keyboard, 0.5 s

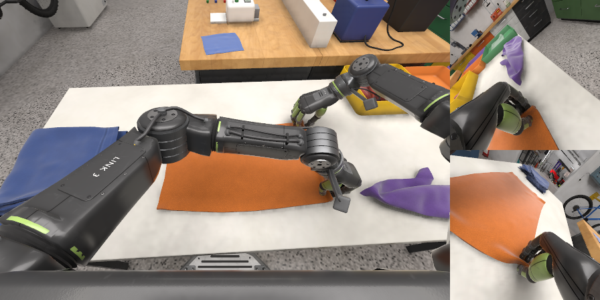R 269 491 446, -2 100 0, -100 -2 -5, 10, tips 16 34 125, 21 59 125, 4 59 125, -13 58 122, -28 61 109. L 282 492 202, 0 100 0, -100 0 -5, 11, tips 15 -33 124, 21 -58 126, 4 -60 125, -13 -58 122, -28 -62 109. Base. Head 0 55. Camera 508, 0 82 57, 100 0 0

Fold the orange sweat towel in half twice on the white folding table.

R> a2 w1 x10 thumb 0 6 0 index 0 -9 -1 middle 0 -8 -1 ring 0 -9 0 little 0 -6 0 L> a3 x11 thumb 0 -8 0 index 0 9 -1 middle 0 8 0 ring 0 8 -1 little 1 6 0
